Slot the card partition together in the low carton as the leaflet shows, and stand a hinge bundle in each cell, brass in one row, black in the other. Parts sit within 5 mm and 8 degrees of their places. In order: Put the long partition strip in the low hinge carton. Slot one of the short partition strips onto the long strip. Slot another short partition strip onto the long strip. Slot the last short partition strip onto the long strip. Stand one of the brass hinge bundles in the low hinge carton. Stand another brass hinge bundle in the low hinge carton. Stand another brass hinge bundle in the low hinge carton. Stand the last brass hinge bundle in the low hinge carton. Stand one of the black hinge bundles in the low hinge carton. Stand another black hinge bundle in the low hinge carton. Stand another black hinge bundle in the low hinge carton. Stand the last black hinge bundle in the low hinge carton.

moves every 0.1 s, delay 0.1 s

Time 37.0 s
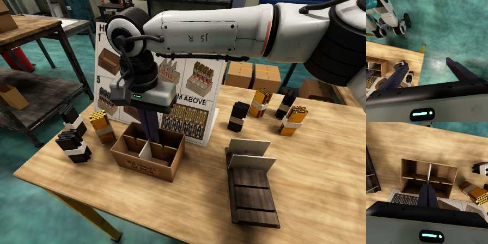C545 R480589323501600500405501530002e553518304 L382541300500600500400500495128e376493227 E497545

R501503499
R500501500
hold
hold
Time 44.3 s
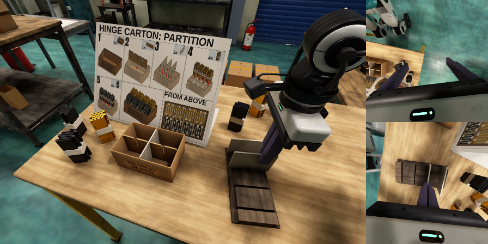C545 R548585305500600500511500599002e618514277 L382541300500600500400500495128e376493227 E497545

R500470499e497485495
R499469500
R495470501500499500500
R487474504500494500500
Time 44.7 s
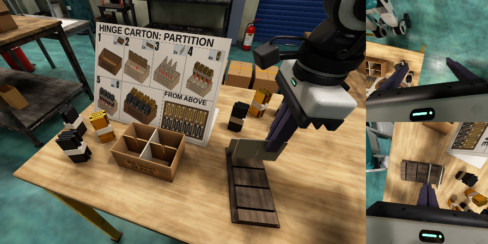C545 R548572305500600500511500599002e617508275 L382541300500600500400500495128e376493228 E497545

R479480506499489499500
R473489508499486499500
R470496509500483500500
R468499509501482501500e474494517
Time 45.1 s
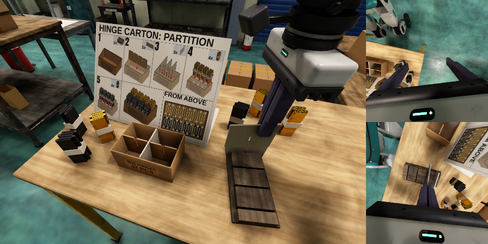C545 R539563308501600499497501600002e609503281 L382541300500600500400500495128e376493227 E497545

R468500510501482501500e474494516
R469500509500482501500
R469500509500482501500
R469500508501483500500
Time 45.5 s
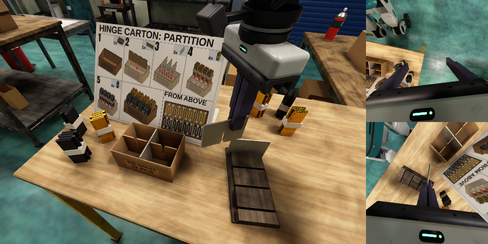C545 R525563311501600499469501595002e597501288 L382541300500600500400500495128e376493227 E497545

R468500507501483500500
R467500508500482501500
R468501509500482501500
R469501508501482500500
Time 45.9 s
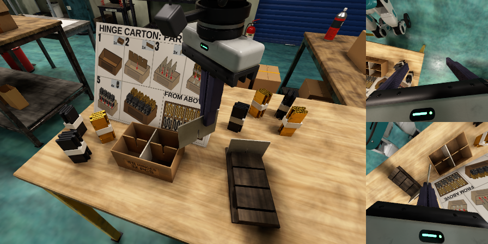C545 R511563315501600499445501583002e583502295 L382541300500600500400500495128e376493227 E497545

R469501507501482500500
R469500508500482501500e470501505
R469500509500483501500
R468499508501483500500
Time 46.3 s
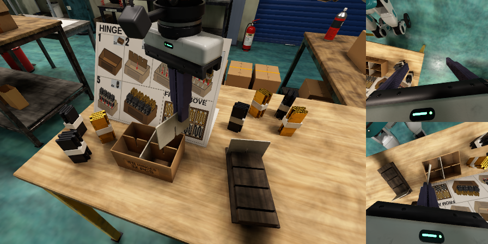C545 R498563318501600499424501565002e570503298 L382541300500600500400500494128e376493227 E497545

R467499508501482500500
R468499508500482501500
R469500509500483501500
R470503508501488500500
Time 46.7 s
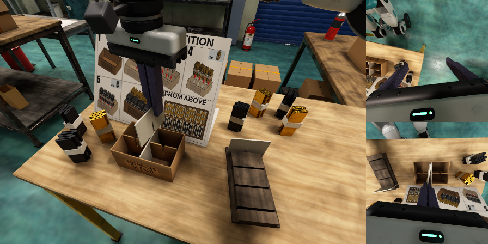C545 R484562322501600499409501542002e554505299 L382541300500600500400500495128e376493227 E497545

R472506506501494500500
R480512505
R490518503
R497517501
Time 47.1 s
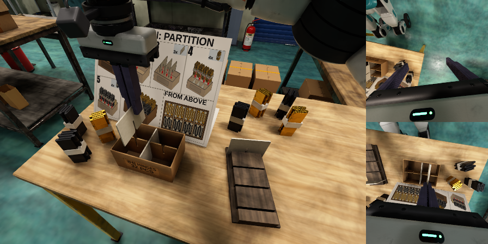C545 R472565325501600500405501531002e541508298 L382541300500600500400500495128e376493228 E497545

R499512501
R500506500
hold
R500500500
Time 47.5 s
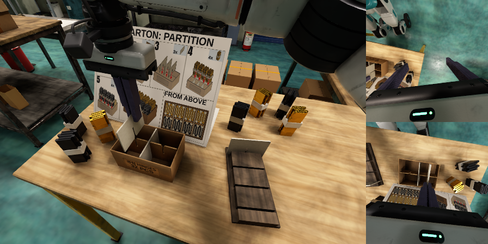C545 R471571325501600500405501531002e541511299 L382541300500600500400500495128e376493227 E497545

hold
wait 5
R499500500
R499501501500499500500
R499501502
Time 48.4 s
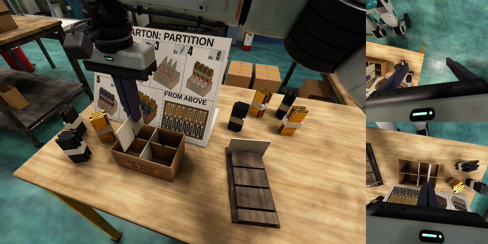C545 R471571325501600500405500531002e541511299 L382541300500600500400500495128e376493227 E497545

R499501502
R499501501
R500502500
R500503500
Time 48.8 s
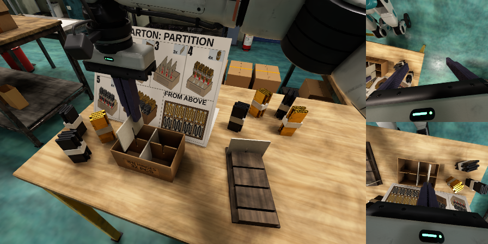C545 R471572326501600500405501531002e540511299 L382541300500600500400500495128e376493227 E497545

R500504500
R500505500
R500507500
R501509501
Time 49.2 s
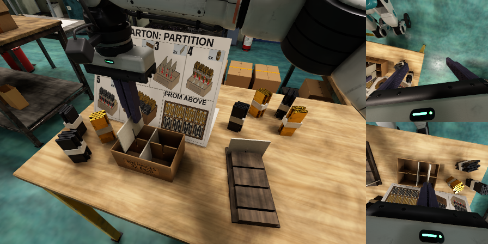C545 R471573326501600501405500531002e541512300 L382541300500600500400500495128e376493228 E497545

R501511501
R500513500
R500515499
R500517499
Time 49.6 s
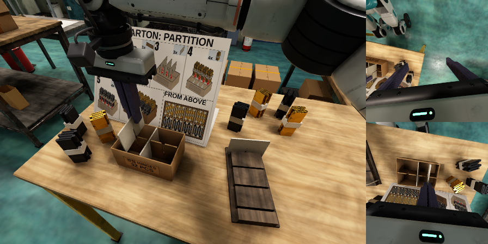C545 R471573326501600503405500531003e541512300 L381541300500600500400500495128e376493228 E497545

R500517499
R501515501
R500508501
R500503500
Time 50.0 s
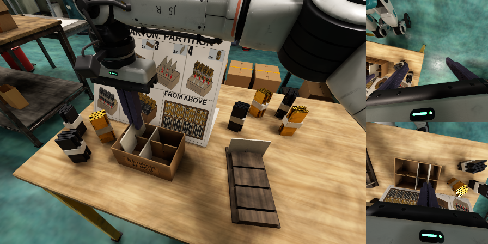C545 R471578325501600500405501530002e541514300 L382541300500600500400500495128e376493227 E497545

hold
R500503500
hold
hold
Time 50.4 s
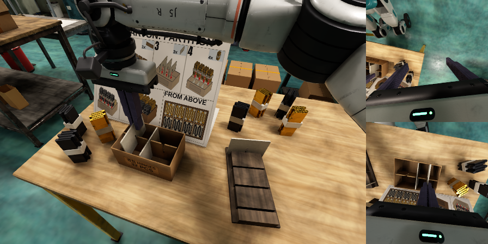C545 R471579326500600500405500531002e541515301 L382541300500600500400500495128e376493228 E497545

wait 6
R500501500500500500500
hold
R501500500499500501500
R501500501498501501500
R500500501497501501500
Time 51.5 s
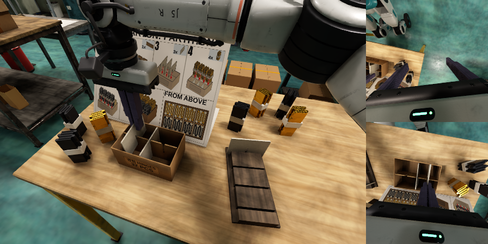C545 R471579326499600499405500531002e542515301 L382541300500600500400500495128e376493227 E497545

R500500500498501500500
R500499500499501500500
R500499501
R500500501499500500500
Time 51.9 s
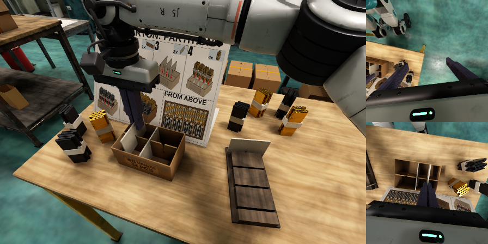C545 R471579326499600496405500532002e541516301 L382541300500600500400500495128e376493227 E497545

hold
hold
hold
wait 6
R500500500499501501500
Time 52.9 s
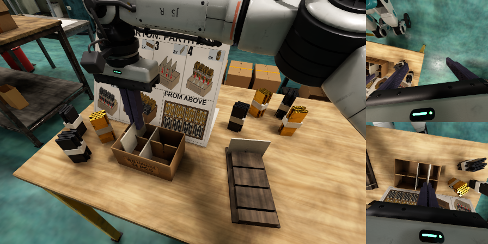C545 R471579326499600495405501532002e541516301 L382541300500600500400500495128e376493227 E497545

R500501500
hold
R500502500499500500500
hold
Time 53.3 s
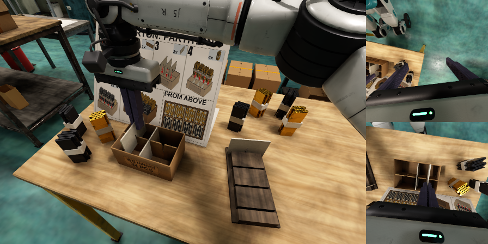C545 R471579326498600494406500533002e542517301 L382541300500600500400500495128e376493227 E497545

R501503500
R501504500
R500505500
R499506500
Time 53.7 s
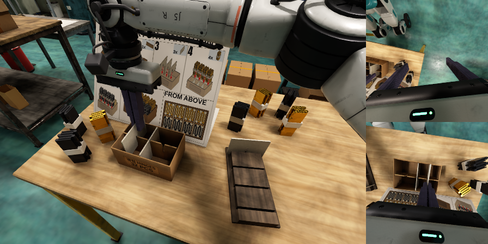C545 R471581326498600493406500533002e542517301 L382541300500600500400500495128e376493227 E497545

R500506500
R500506500
R500506500
R500505500
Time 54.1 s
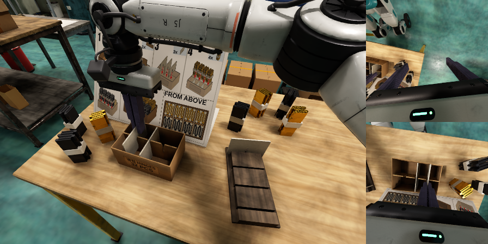C545 R471584326498600493406500533002e542519302 L382541300500600500400500495128e376493227 E497545

R500503501
R500502500
hold
hold
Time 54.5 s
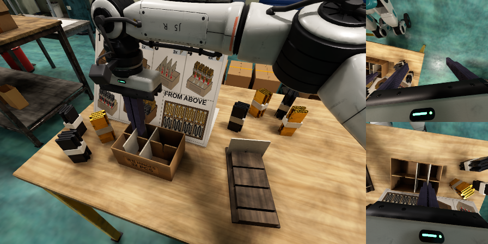C545 R471585326498600493406500533002e542519302 L382541300500600500400500495128e376493227 E497545

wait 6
R500501500
R500502500
R500503500
R500503500
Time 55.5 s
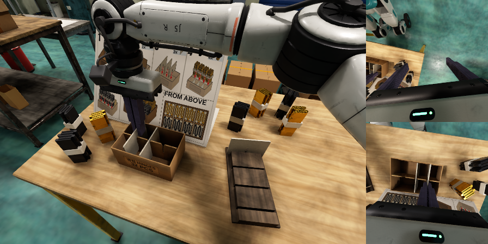C545 R471585326498600493406500533002e542520302 L382541300500600500400500495128e376493227 E497545

R500504500
R501506500
R501506500
R500505500
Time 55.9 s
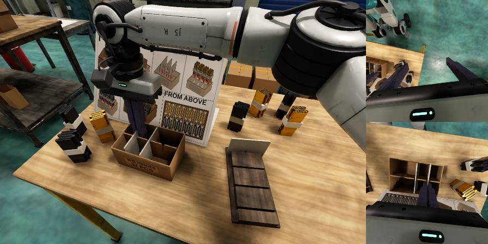C545 R471587326498600493406500533002e542521302 L382541300500600500400500495128e376493227 E497545

R499505500
R499505500
R500504500
R500502500
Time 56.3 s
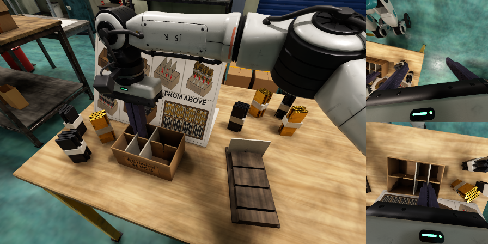C545 R471589326498600493406500533002e542522302 L382541300500600500400500495128e376493227 E497545

hold
hold
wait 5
R500501500501500500514
hold
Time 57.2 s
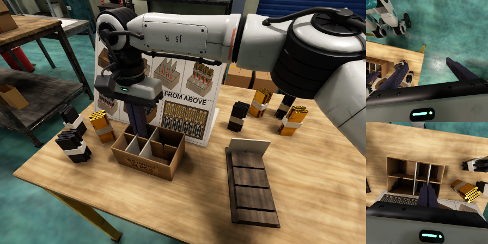C545 R471590326498600493406500533002e542522303 L382541300500600500400500495128e376493228 E497545

hold
hold
hold
hold
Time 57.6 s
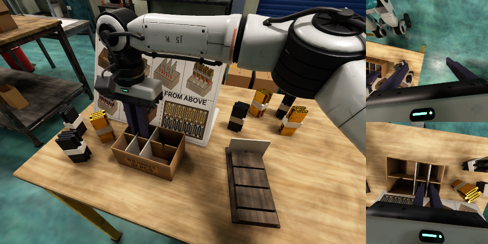C545 R471590326498600494406500533016e542522303 L382541300500600500400500495128e376493227 E497545

hold
hold
R500495500
R500489500
R500484500
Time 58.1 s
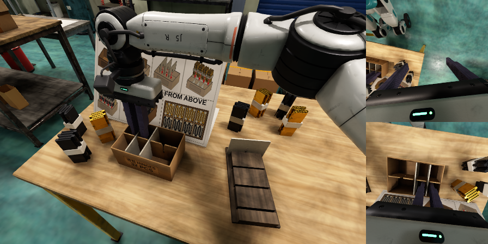C545 R471588326498600494406500533016e542522302 L382541300500600500400500495128e376493227 E497545

R500479500
R501473500
R504469500500501500503
R512471499500506499500e510481497
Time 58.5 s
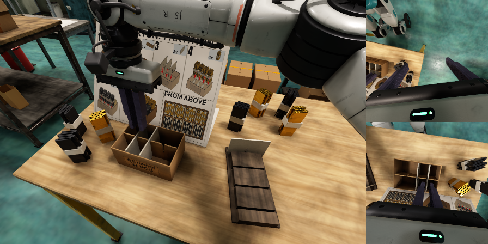C545 R471578326498600494406500533016e542517301 L382541300500600500400500495128e376493227 E497545

R520477498500512499508e521483499
R527487498500516500500e531487501
R531495497500517500500e536492502
R533499497501517499500e536494501
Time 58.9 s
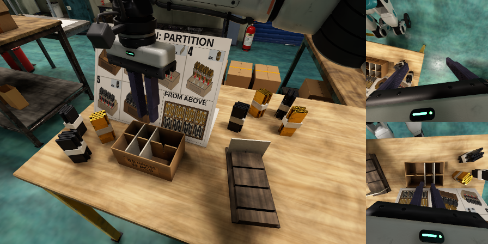C545 R481570325497600495414500551024e551510301 L382541300500600500400500495128e376493227 E497545

R532500497500517499500e534495499
R533500497500517499500
R533500497500517499503
R533500496500517499500
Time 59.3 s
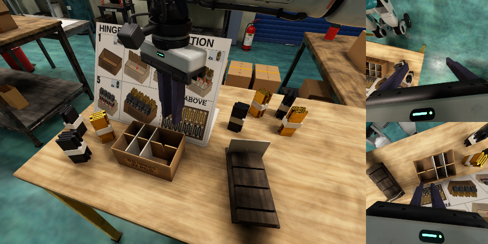C545 R495570324497600497430500571024e566508301 L382541300500600500400500495128e376493227 E497545

R533500496500517499500
R534500495500517499500
R534499495500517499500
R533499496500517499500
